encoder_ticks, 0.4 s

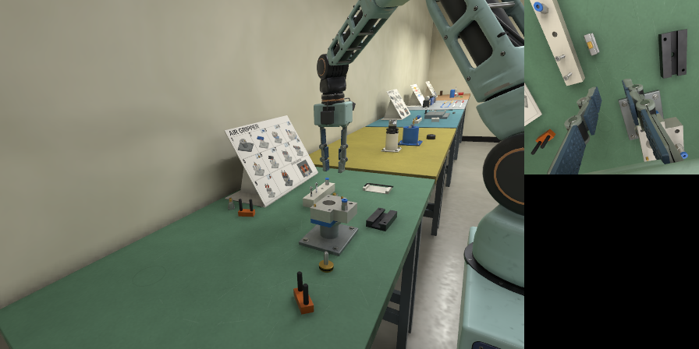R joints 30 26 -7 93 4 61 52, 444 -294 158, -1 1 -100, -100 0 1, 36. Torso joints 356. Base. Camera 115 488 400, 58 -76 -30, -80 -59 -8
2388,2346,1965,3110,2089,2746,2636,36,356,0,0,2048

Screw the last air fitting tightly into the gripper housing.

2509,2567,2066,2784,2033,2844,2094,36,356,0,0,2048
